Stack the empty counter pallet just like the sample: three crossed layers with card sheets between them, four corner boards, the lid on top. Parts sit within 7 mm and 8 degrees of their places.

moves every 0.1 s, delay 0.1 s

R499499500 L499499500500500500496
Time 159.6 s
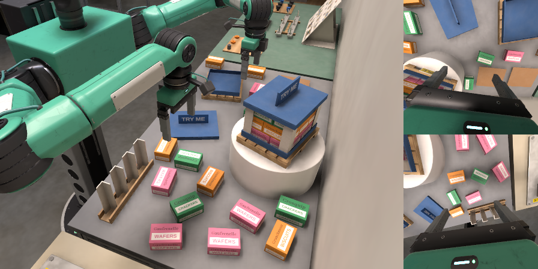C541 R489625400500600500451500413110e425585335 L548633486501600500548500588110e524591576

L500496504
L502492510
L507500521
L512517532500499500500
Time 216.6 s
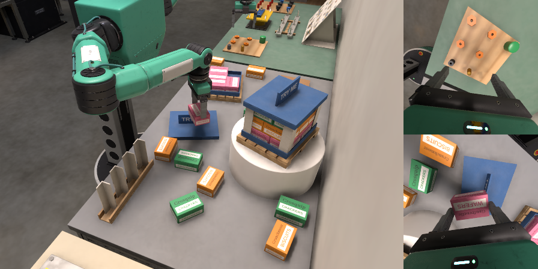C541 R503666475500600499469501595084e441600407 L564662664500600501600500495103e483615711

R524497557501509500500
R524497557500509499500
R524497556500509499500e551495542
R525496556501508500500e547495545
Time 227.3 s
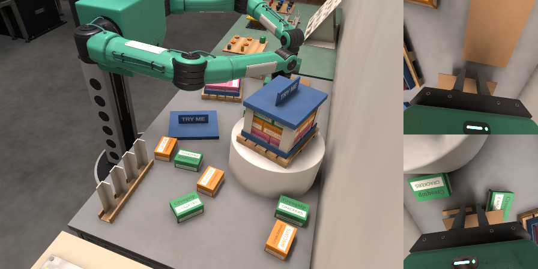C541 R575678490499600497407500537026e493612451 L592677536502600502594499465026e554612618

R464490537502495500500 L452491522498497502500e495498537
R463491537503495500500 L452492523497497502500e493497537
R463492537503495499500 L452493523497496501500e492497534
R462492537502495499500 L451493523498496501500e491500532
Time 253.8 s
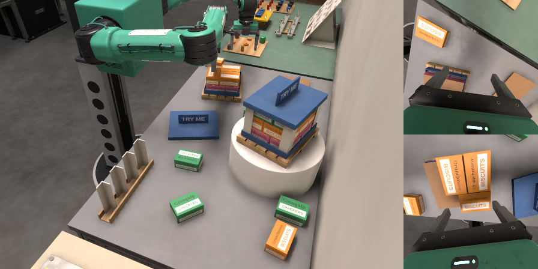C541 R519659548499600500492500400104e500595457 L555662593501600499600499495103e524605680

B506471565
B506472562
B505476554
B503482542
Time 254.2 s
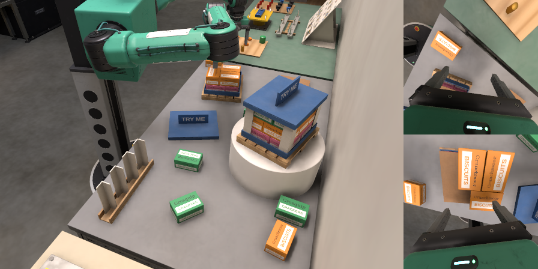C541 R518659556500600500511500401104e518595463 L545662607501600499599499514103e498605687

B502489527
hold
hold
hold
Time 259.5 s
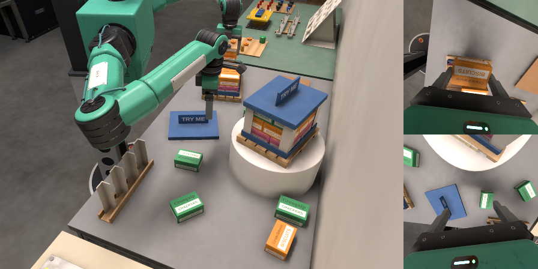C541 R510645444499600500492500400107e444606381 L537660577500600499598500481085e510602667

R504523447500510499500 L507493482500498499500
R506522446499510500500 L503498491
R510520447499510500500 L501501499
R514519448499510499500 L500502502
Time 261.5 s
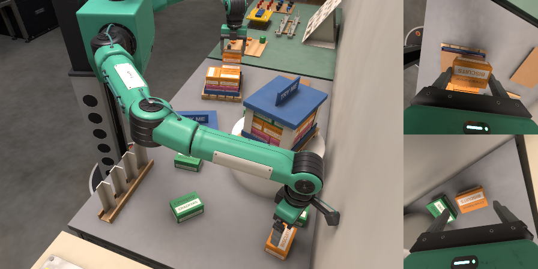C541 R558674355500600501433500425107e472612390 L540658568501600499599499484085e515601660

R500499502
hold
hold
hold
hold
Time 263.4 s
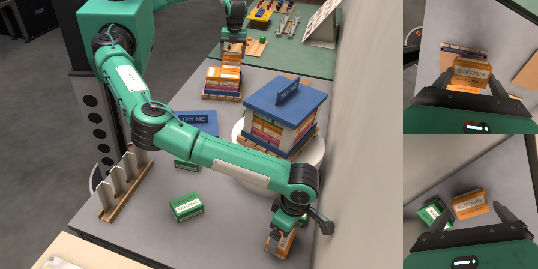C541 R557684354499600500434500425107e472615390 L540662568500600500599500485085e516603659

L499514498500500499500
R499498501 L498508497
L498505498
hold
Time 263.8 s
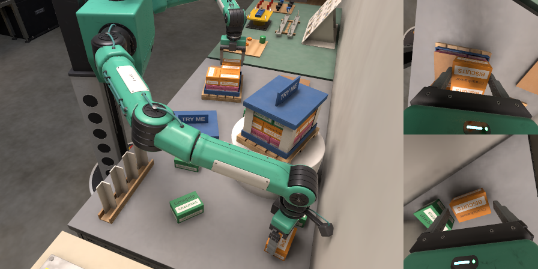C541 R557685355499600500434500425107e472616390 L540670567501600501599499485085e517607657

hold
R499498501500499500472 L499501501500500500519
hold
hold
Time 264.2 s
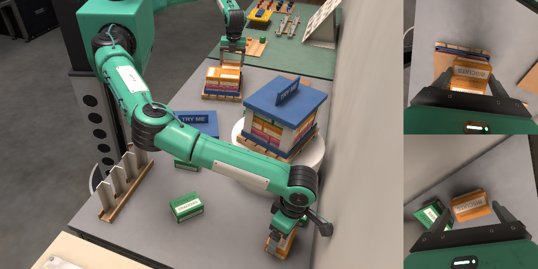C541 R557685354499600500434500425092e472616390 L540670567500600500599500485091e517608657

hold
R499495501 L499496501
R499481501 L500485502
R498464502 L504475504e498485502
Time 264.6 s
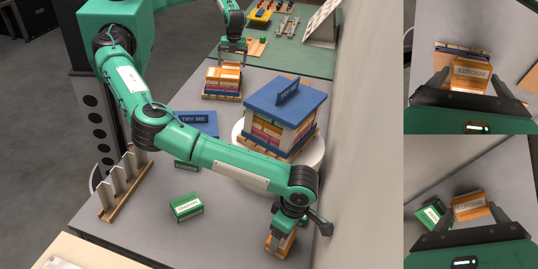C541 R557684354499600500434500425087e472616390 L540670566500600501599500485104e517607657

R494450506499498500500e493480496 L514472512e498489500
R489443509499497500500 L524475520e494489507
R482443517500496500500 L532485525
R473450525500496500500 L536494527500499499500
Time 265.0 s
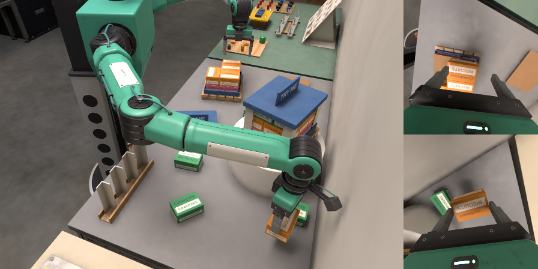C541 R554662357499600499437499423087e467608388 L548659572501600501599500485104e515602660

R464461532500496500500 L533500524
R457473538501496501500 L528503521
R454485542501496501500 L521507516
R454493545501496501500 L515510512
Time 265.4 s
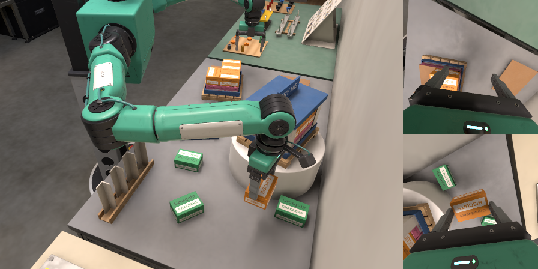C541 R539648372500600499442499419087e449606382 L562659582501600501599499486104e513603662

R457498549501496501500 L507507507
R462499553501496501500 L502502503
R468499557501495501500
R473499560501495501500
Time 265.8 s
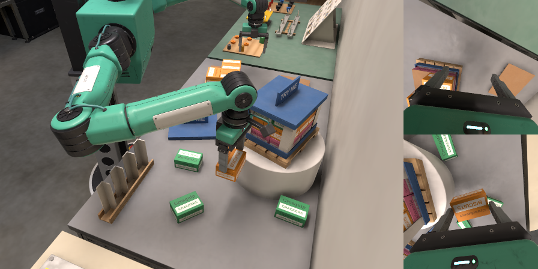C541 R522647393499600499447499415087e433610379 L565662584501600501599499486104e513605663

R479500561501496501500
R483500563501496500500
R487499564501496500500e519493502
R490500565501496501500e527490503
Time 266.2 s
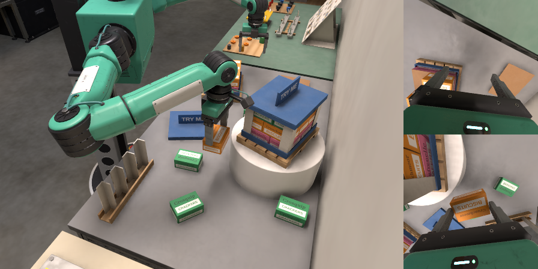C541 R514647420500600499452499412087e432610379 L565662584501600501599499486104e513605663

R493500565501495501500e538488506
R496499565501495500500e543487508
R498499565501496500500
R499500565501496501500
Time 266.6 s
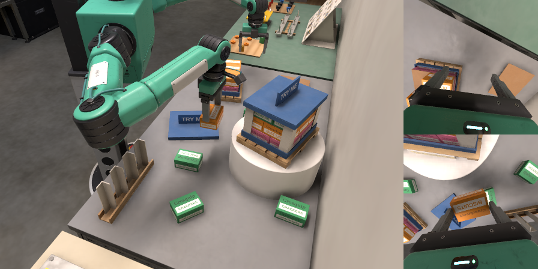C541 R512647447500600499458499409087e446605381 L565662584501600501599499486104e514604663

R501500565501496501500
R502499565501496500500e561483529
R502499566501495500500e562482536
R502499565501495500500e560486540
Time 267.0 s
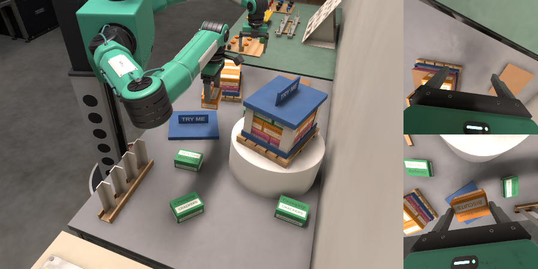C541 R514647475499600499464498407087e471598390 L566662584501600501599499486104e514604663

R502499565501496500500e558488546
R502499565501496500500e554488550
R502499565501496500500e550490554
R502500566501496500500e546492559
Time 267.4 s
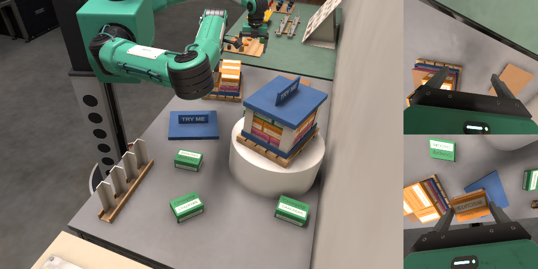C541 R516647503500600498470498405087e496592409 L565662584501600501599499486104e513604663

R502500566501496501500e541495560
R502499565502496501500e534496561
R502499565502495500500e529497562
R502500563501496500500e524499563
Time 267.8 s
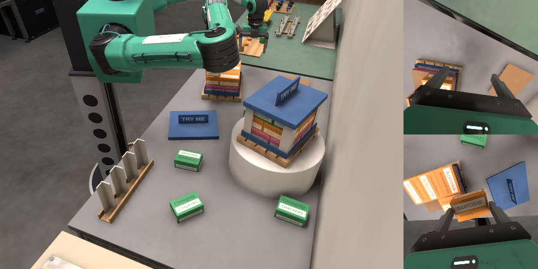C541 R518646531499600499476499403087e514588435 L566662584501600501599499486104e513604663

R502502561501496500500e519501561
R501503557501496500500
R501505549501497500500
R500507540501497500500
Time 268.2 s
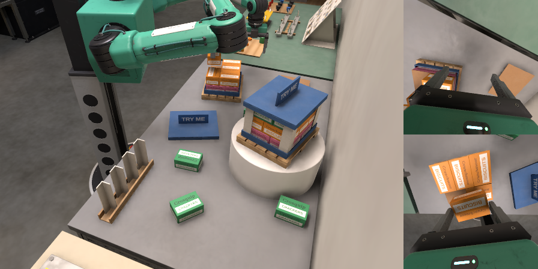C541 R519648556499600498482498402087e522587461 L565662585501600501599499486104e513604663

R500511528
R500512517501499500500
R499509507
R498505502
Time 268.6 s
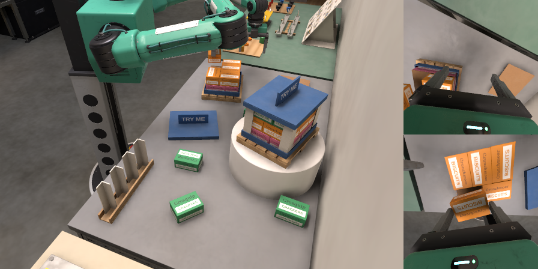C541 R520652567499600499484499401087e524590474 L565662585501600501599499486104e513604663

hold
hold
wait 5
R499500498 L499498498
R499500497 L499498497
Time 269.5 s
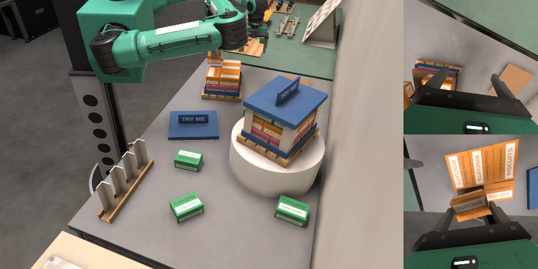C541 R520653567499600499484499401087e525591475 L565662585501600501599499486104e513604663

R499500497
hold
hold
R498500500500506500500
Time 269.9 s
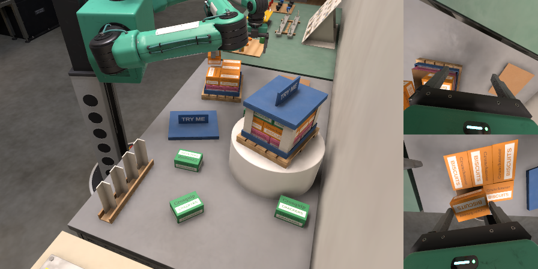C541 R520654566499600499484499401087e525591474 L565662584501600501599499486104e514604662

R498501500501511501500
R499501500501509501500
R499500499500504500500
R499499499
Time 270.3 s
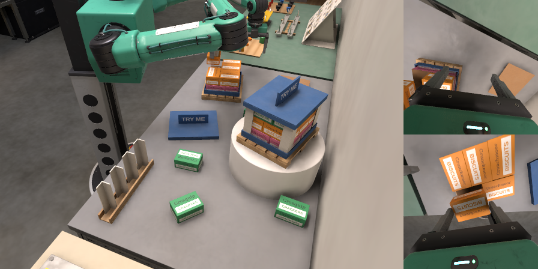C541 R520654567498600500473500404087e525592474 L565662584501600501599499486104e514604662

hold
hold
R502501500500501499500
R504503502500502498500
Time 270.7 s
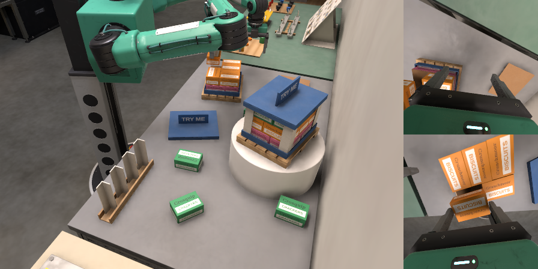C541 R520655567499600500472499404087e525591474 L565662584501600501599499486104e514604662

R503504502
R500506500
R498513499
R498518498
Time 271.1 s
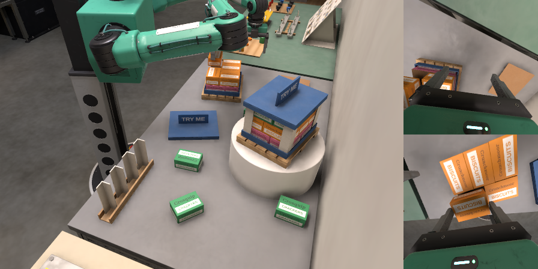C541 R521657568500600500471500404087e525592475 L565662584501600501599499486104e514604662

R500517498
R502513497
R501509497
R500505497
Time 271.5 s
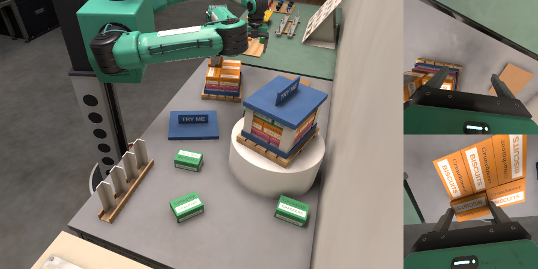C541 R522665567500600499471500404087e526596475 L566662584501600501599499486104e514604662

hold
hold
hold
R499499499500500500519
hold
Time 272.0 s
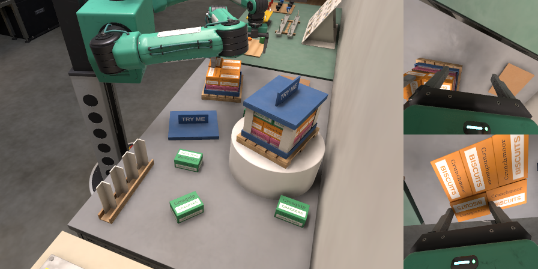C541 R522666566500600500471500404087e526597475 L565662584501600501599499486104e514604662

hold
hold
R499494499
R499484499500501500500
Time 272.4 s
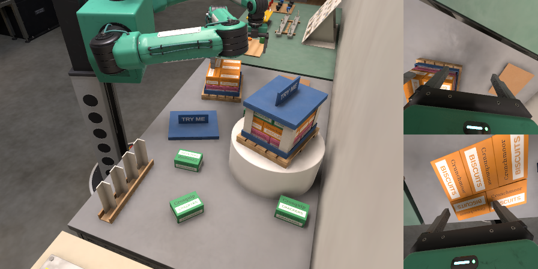C541 R522666566500600500471500404106e526597475 L565662584501600501599499486104e514604662

R499477499
R500477499500501499500e497485500
R500483499
R499492499
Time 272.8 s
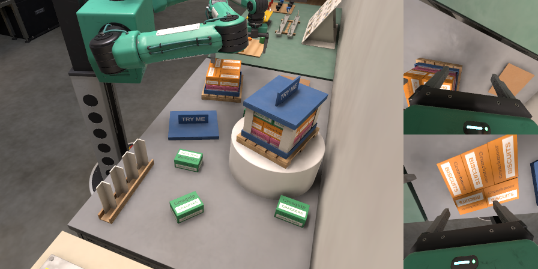C541 R522658566501600499470500405106e525592474 L565662584501600501599499486104e514604662

hold
hold
hold
B503504495
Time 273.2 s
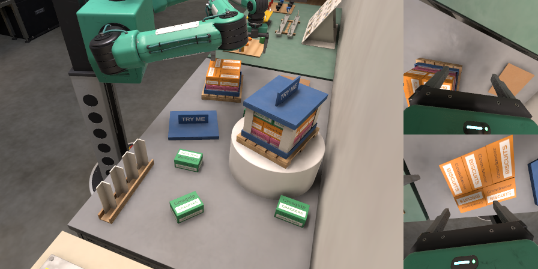C541 R522656566501600499470500405106e524591474 L566662584501600501599499486104e514604662

B510513482
L500500500 B519525466
B525533455
B525534453
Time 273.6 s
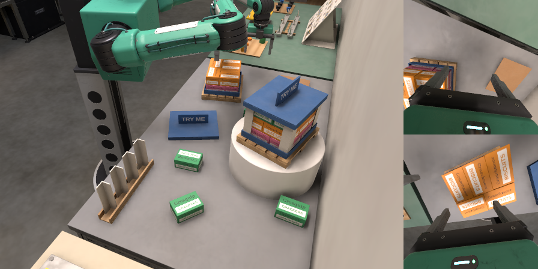C541 R529656565501600500463500407106e525591474 L574661579502600501598499479104e525604662

B521528462
R495497498 B512516478
hold
hold
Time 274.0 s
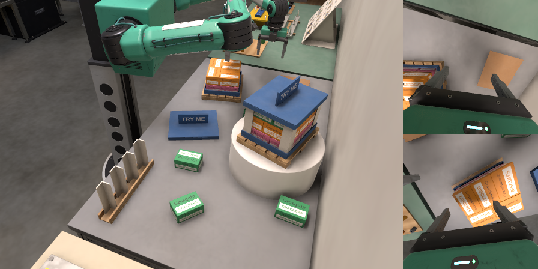C541 R540656564500600499454499411106e526591473 L586662575501600500595499470104e547604660

hold
hold
hold
hold
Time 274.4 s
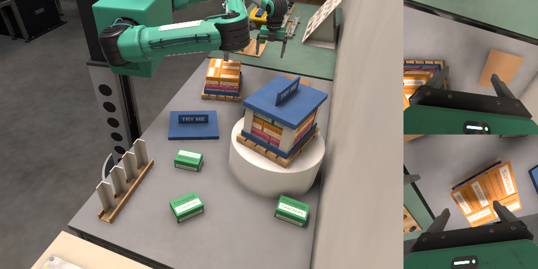C541 R539656564501600499454500411106e526591473 L585662574501600501595499470104e547604660

hold
hold
hold
R500498499500500500460 L500498500500500500460
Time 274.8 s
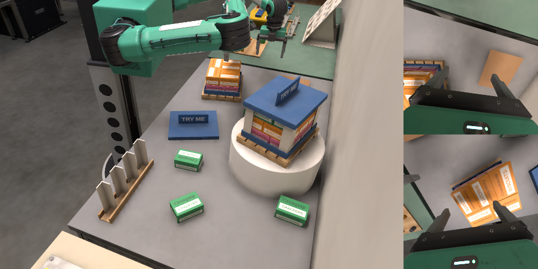C541 R539656564501600499454500411106e526591473 L585662574501600501595499470104e547604660

R507493496500502500460 L506494500500500500460
R516490491500506500460 L513491500500500500460
R530500484500516500460 L526502501500501500460
R541513478500526500475 L538518502500502500471
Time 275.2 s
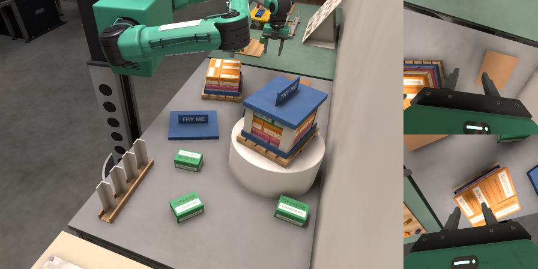C541 R544653561501600499448500415041e526590471 L589660574501600500595499469045e547604659

R548521476500532500500 L544528503500503500500
R549523476500534499500 L544529503500503499500e510514478
R548523476501534499500 L540528503500502499500e510513476
R548523475501534499500 L536526503500502499500e509512476
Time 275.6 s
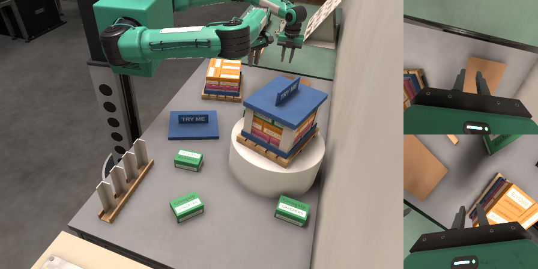C541 R566663551500600499414500449026e526595468 L608672576501600501594500466026e550609651

R548524475500534499500 L531523502500502499500e507513477
R548523476500534499500 L525520501500502499500
R546523478500532499500 L518517501
R542522480500529499500 L511513500
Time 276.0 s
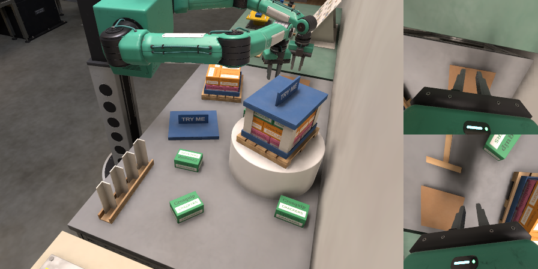C541 R587673539500600500400500498026e527603468 L621682577501600501593500463026e553614643

R535520482500526499500 L504509500
R529517485500521499500 L500504499
R521515490500515499500 L499501499
R513513494500510499500
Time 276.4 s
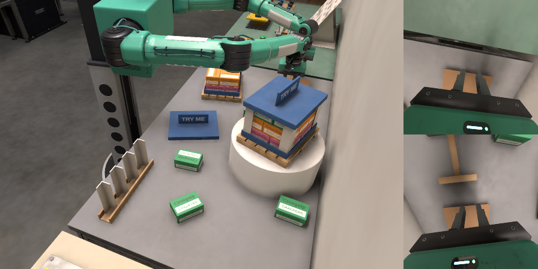C541 R602682532501600500406501533026e529610474 L624686577501600501593499463026e554617640

R506509497
R501504499
R499501500
hold
